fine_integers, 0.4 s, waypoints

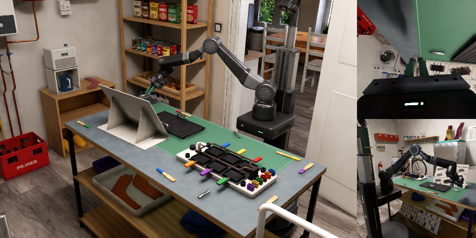R 435 -684 105, 66 -19 -72, 4 97 -22, 12. Base. Camera 1829 1005 875, -65 -65 -40, -71 71 1
43457,-68350,10512,-483,23997,-2872,1236,0,0,0

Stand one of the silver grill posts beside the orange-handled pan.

49962,-53778,14913,-5621,24402,-5831,0,-8,-5,-2
